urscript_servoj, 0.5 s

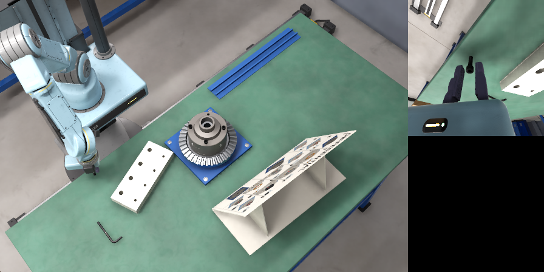R joints 50 25 30 132 -35 33 28, 389 -156 42, 0 0 -100, 57 82 0, 22. Torso joints 489. Base. Camera 1176 -290 1453, -39 30 -87, 66 75 -4
servoj([0.8678, 0.4408, 0.5155, 2.3064, -0.6079, 0.5700, 0.4856])
rq_move(177)
set_torso([0.489])
set_base([0.000, 0.000, 0.0000])

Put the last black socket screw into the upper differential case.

servoj([0.8774, 0.4384, 0.5192, 2.3013, -0.6054, 0.5780, 0.4722])
rq_move(202)
